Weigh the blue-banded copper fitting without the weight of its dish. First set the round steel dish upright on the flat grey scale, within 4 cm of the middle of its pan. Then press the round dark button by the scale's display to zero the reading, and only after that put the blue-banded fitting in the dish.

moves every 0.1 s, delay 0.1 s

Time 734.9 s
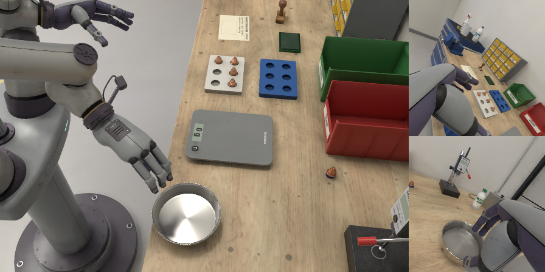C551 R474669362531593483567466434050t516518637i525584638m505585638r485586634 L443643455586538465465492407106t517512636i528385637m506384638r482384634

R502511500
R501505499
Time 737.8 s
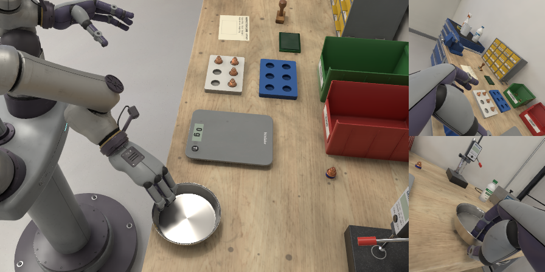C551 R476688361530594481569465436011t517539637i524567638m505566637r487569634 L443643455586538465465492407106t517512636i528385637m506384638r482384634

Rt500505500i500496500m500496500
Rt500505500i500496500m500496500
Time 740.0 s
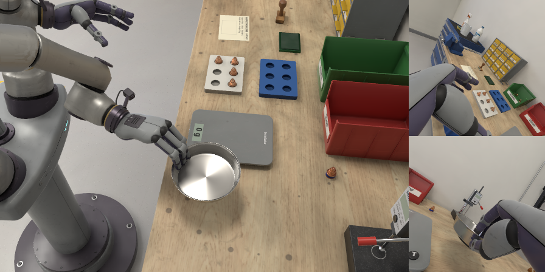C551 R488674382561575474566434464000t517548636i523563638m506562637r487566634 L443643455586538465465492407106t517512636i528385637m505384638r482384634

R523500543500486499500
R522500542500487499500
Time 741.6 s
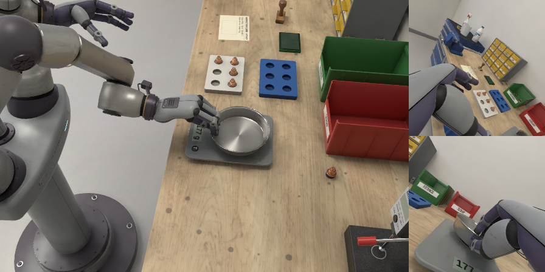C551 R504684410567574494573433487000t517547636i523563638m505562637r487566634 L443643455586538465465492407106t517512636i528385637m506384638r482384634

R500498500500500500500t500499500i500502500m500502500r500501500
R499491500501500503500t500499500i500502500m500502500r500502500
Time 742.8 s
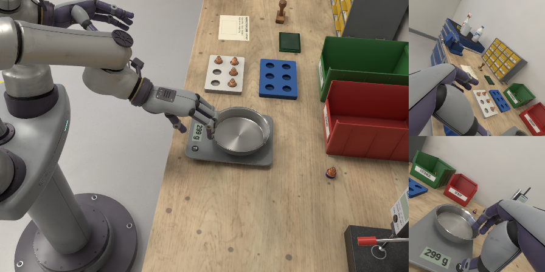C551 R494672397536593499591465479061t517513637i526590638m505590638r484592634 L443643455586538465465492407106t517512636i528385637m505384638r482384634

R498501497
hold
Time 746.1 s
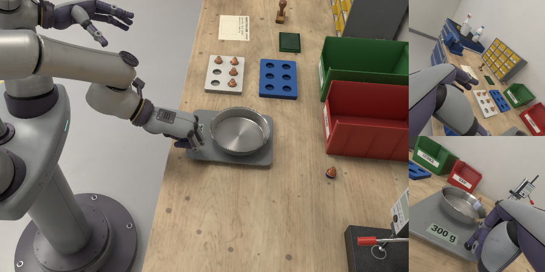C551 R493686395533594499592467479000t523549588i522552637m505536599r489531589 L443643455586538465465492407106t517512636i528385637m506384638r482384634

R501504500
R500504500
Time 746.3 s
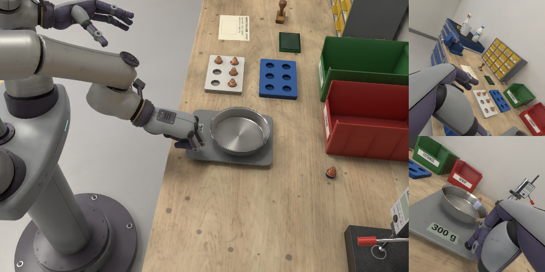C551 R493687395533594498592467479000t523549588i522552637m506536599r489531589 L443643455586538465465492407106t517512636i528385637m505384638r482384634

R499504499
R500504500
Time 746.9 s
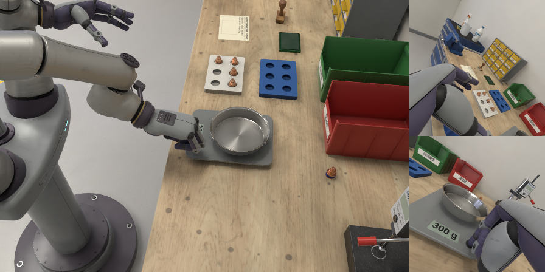C551 R493688395533594498592467479000t523549588i522552637m506536599r489531589 L443643455586538465465492407106t517512636i528385637m505384638r482384634

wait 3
R500499500
R500493500
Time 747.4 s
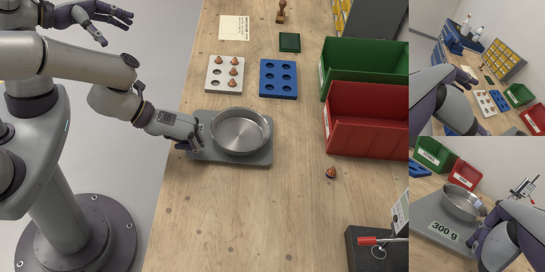C551 R493687395533594498592467479000t523549588i522552637m505536599r489531589 L443643455586538465465492407106t517512636i528385637m505384638r482384634

R501484500
R502472500
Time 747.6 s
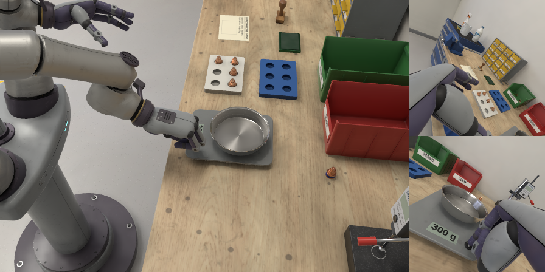C551 R493684395533594498592467479000t523549588i522552637m506536599r489531589 L443643455586538465465492407106t517512636i528385637m505384638r482384634

R504463500
R507461499
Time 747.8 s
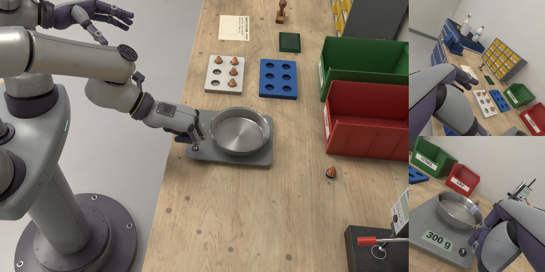C551 R493677395533594498592467479000t523549588i522552637m505536599r489531589 L443643455586538465465492407106t517512636i528385637m505384638r482384634

R510465499
R510473498
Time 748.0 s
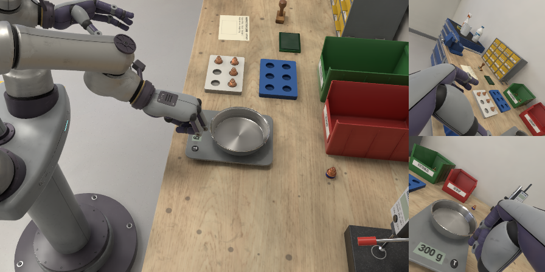C551 R495669395533594498592467479000t523549588i522552637m506536599r489531589 L443643455586538465465492407106t517512636i528385637m506384638r482384634

R509482499
R505491499
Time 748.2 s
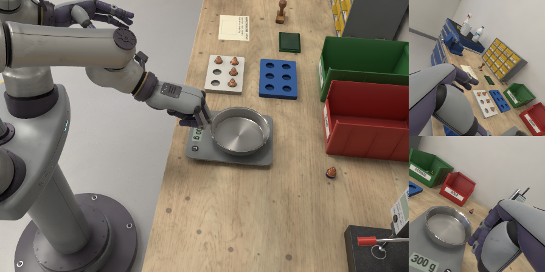C551 R497665394533594498592467479000t523549588i522552637m506536599r489531589 L443643455586538465465492407106t517512636i528385637m505384638r482384634

hold
hold
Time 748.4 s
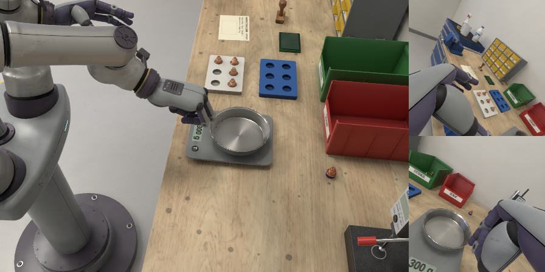C551 R498664394533594498592467479000t523549588i522552637m506536599r489531589 L443643455586538465465492407106t517512636i528385637m506384638r482384634

R500500500
hold
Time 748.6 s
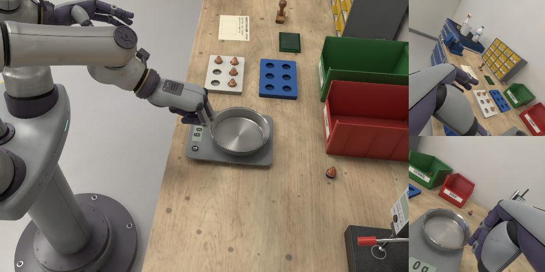C551 R498664394533594498592467479000t523549588i522552637m505536599r489531589 L443643455586538465465492407106t517512636i528385637m505384638r482384634

Rt499500508i501509503m500502504
Rt498492531i503529505m500511515
Rt495466547i504543504m500539534
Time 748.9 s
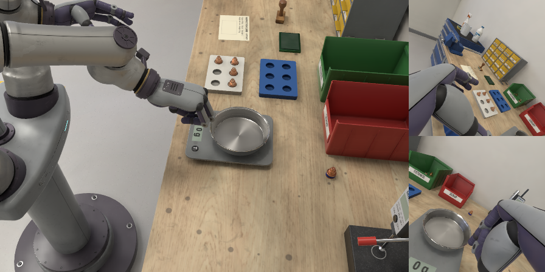C551 R498664394533594498592467479000t523549593i523557639m505537601r489531589 L443643455586538465465492407106t517512636i528385637m506384638r482384634

Rt494446538i505550498m500570534
Rt496448517m500563521
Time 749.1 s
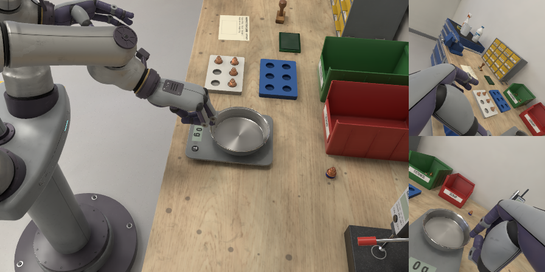C551 R498664394533594498592467479027t520530629i526588642m505560626r489531589 L443643455586538465465492407106t517512636i528385637m505384638r482384634

Rt498470501i502519496m500539505
Rt499488498i501507498m500516499
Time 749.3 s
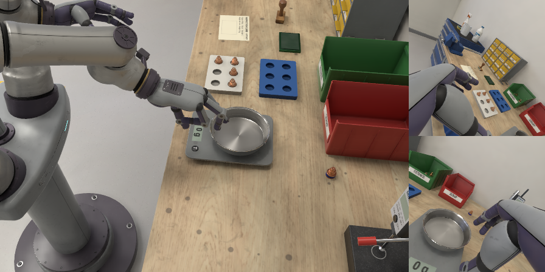C551 R498664394533594498592467479098t517495637i528611639m506606639r489531589 L443643455586538465465492407106t517512636i528385637m505384638r482384634

hold
R502500499t500503501i500498501m500498500
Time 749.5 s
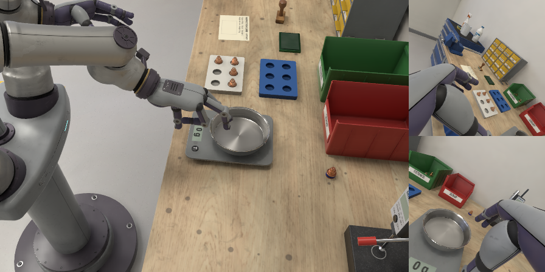C551 R498664394533594498592467479106t517489636i528615637m505614638r489531589 L443643455586538465465492407106t517512636i528385637m506384638r482384634

R509500497502501499500t500509501i499491501m500490500
R517500493504502498500t500514501i499489501m500488500
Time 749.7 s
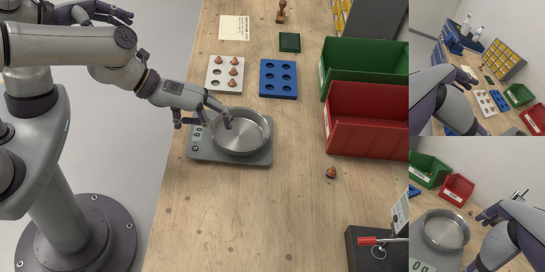C551 R498664394533594498592467479106t516489636i528614637m505615638r489531589 L443643455586538465465492407106t517512636i528385637m505384638r482384634

R528501489508504497500t500511500i499490500m500489500
R538501486511505496500t500509499i499491499m500488499
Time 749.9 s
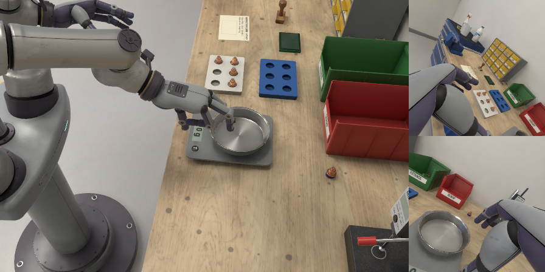C551 R503664392535594501591466476088t517500637i527605639m506604638r489531589 L443643455586538465465492407106t517512636i528385637m506384638r482384634

R543502483513506495500t500510500i499491500m500488500
R543501483514507494500t500512500i499490500m500488500
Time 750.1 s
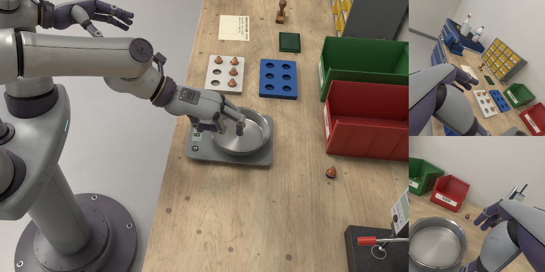C551 R510664390537593506589466471080t517504637i527601638m505599638r489531589 L443643455586538465465492407106t517512636i528385637m506384638r482384634

R543502483515508494500t500512500i499489500m500489500
R541501484516508494500i499490500m500495500
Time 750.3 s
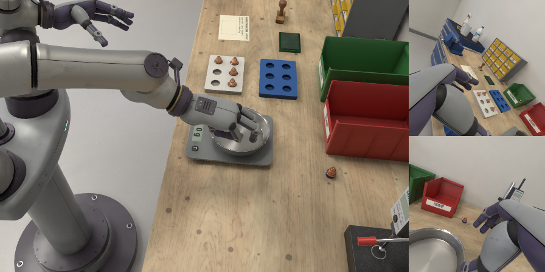C551 R521664385542589516586466461062t517513637i526593638m506590638r489531589 L443643455586538465465492407106t517512636i528385637m506384638r482384634

R540501484516509494500t500502500i500496500m500496500
R539501485516508494500t500498500m500499500
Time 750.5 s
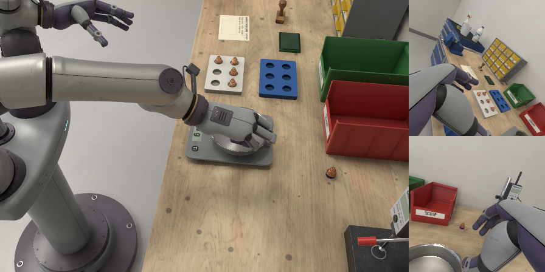C551 R530664382547585523582468452052t517518637i526586638m505586638r489531589 L443643455586538465465492407106t517512636i528385637m505384638r482384634

R541503485516508493500t500505499i500496499m500495499r500499498
R542504484515508493500t500501500i500497500m500499500r500500499
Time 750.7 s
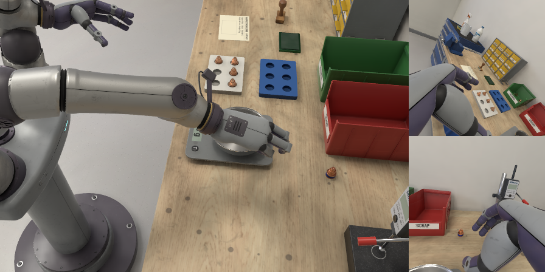C551 R539665379552580530577471443053t517517637i526587638m505585638r489531589 L443643455586538465465492407106t517512636i528385637m506384638r482384634

R545508486515508494500t500506499i500495499m500497499r500500499
R545514489515508494500t500499500i500501500m500501500r500500501
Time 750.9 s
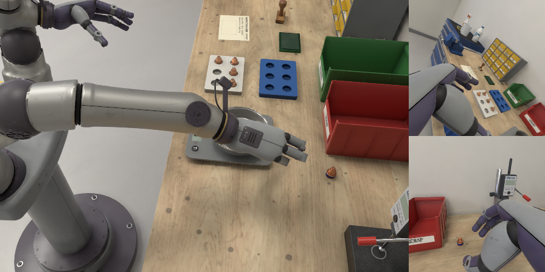C551 R548665375558573535572474436047t517519637i525583638m505583637r489530587 L443643455586538465465492407106t517512636i528385637m506384638r482384634

R539521496513507494500i500501500r500500501
R532527501510506495500m500502501
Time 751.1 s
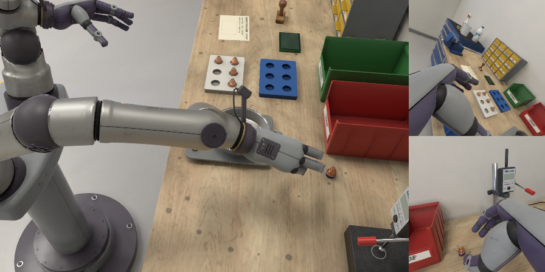C551 R558669373563567540567479429046t517521636i525583638m506582637r489530588 L443643455586538465465492407106t517512636i528385637m506384638r482384634

R522524504506504497500
R513518505
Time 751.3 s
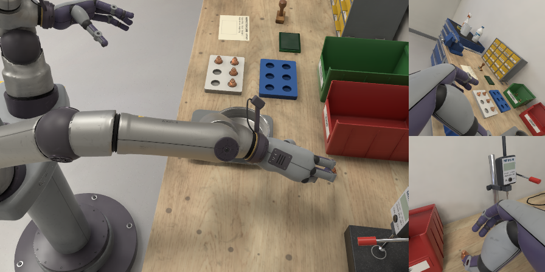C551 R564675374566563542564482426048t517519636i525584638m505584638r489530588 L443643455586538465465492407106t517512636i528385637m506384638r482384634

R506509503
hold
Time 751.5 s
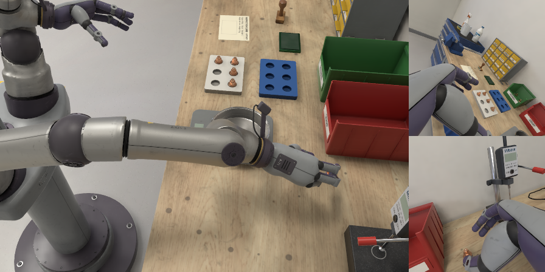C551 R566678375567562542564482425049t517519636i525584638m506584638r489530588 L443643455586538465465492407106t517512636i528385637m505384638r482384634

hold
hold
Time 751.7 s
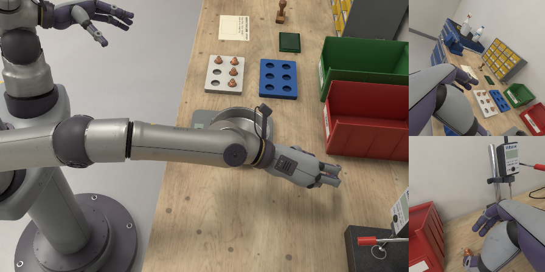C551 R566678375567562541563482425049t517519636i525584638m506584638r489530588 L443643455586538465465492407106t517512636i528385637m505384638r482384634

R505504502t500503500i500497500m500497500
R510509504t500505500i500495500m500495500
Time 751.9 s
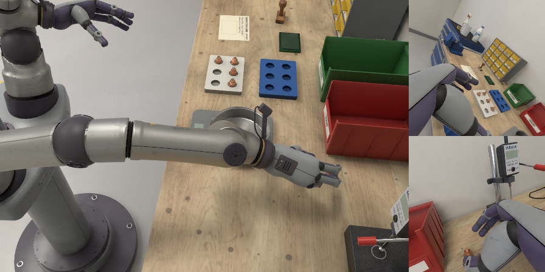C551 R566678375567562541563481425049t517519636i525584638m505584638r489530588 L443643455586538465465492407106t517512636i528385637m505384638r482384634

R515515505m500495500
R518517505500500499500t500504500i500496500m500496500
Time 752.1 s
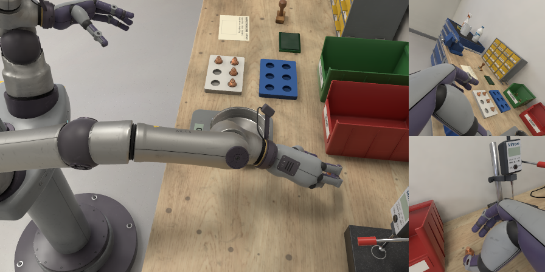C551 R569681376567562541564482425042t517522637i525580638m506580638r489530588 L443643455586538465465492407106t517512636i528385637m506384638r482384634

R516519505t500505500i500497500m500497499r500500499
R511516504t500500501i500499500m500499500r500501500
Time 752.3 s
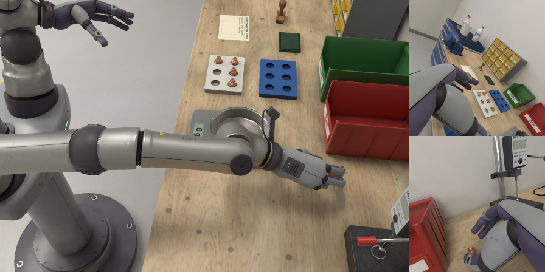C551 R573685377567562541564481425037t517524637i525578638m505578638r489530588 L443643455586538465465492407106t517512636i528385637m506384638r482384634

R507512503t500504499i500497499m500497499r500500499
R504509502t500499500i500501500m500501500r500500501
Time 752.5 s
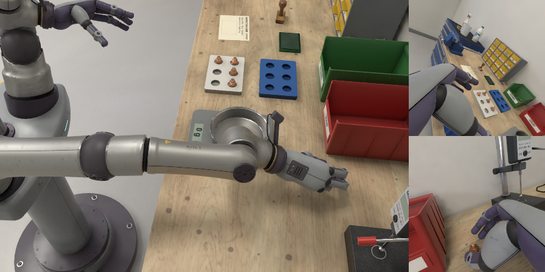C551 R575688378567562541564481425036t517525637i525577638m506577638r489531588 L443643455586538465465492407106t517512636i528385637m506384638r482384634

R502505501i500501500m500501500
hold
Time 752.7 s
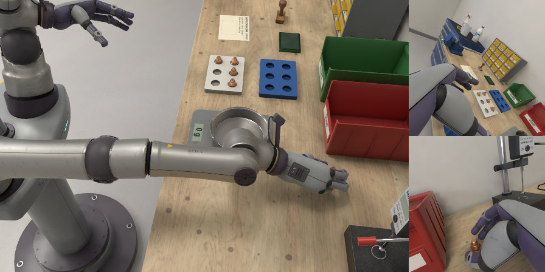C551 R575689378567561541564481425034t517527636i525577637m505577637r489531588 L443643455586538465465492407106t517512636i528385637m505384638r482384634

hold
hold
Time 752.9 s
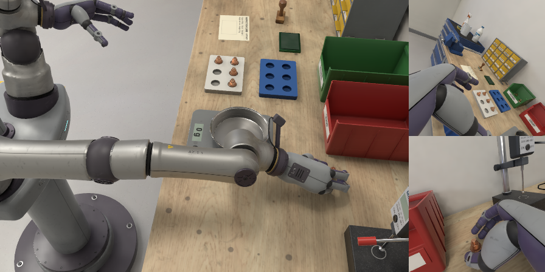C551 R576690378567561541563481425036t517525637i525578638m505578638r489531589 L443643455586538465465492407106t517512636i528385637m505384638r482384634

Rt500503500i500498500m500498500
Rt500505500i500496500m500496500
Rm500496500
Rt500504500i500496500m500496500
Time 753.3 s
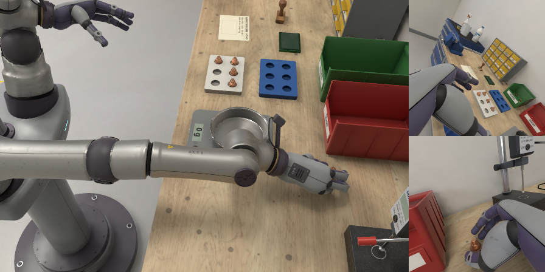C551 R576690378567561541563481425030t517529637i525575638m506575638r489531589 L443643455586538465465492407106t517512636i528385637m505384638r482384634

Rt500504500i500496500m500496500
Ri500496500m500496500
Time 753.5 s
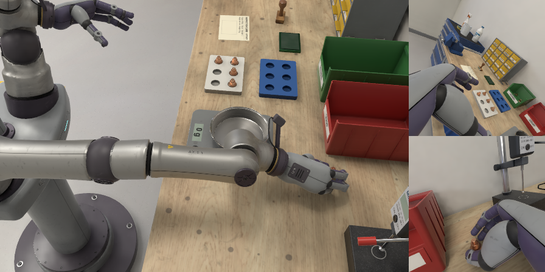C551 R576690378567561541563481425026t517531637i524573638m506573637r489531589 L443643455586538465465492407106t517512636i528385637m506384638r482384634

Rt500504500i500496500m500496500
Rt500504500i500496500m500496500
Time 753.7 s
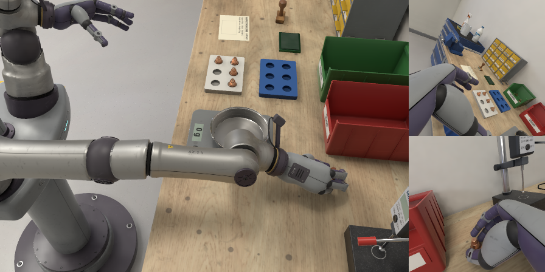C551 R576690378567561541563481425021t517533637i524570638m505570637r489531589 L443643455586538465465492407106t517512636i528385637m505384638r482384634

Rt499499500i500496500m500496500
Ri500496500m500501500
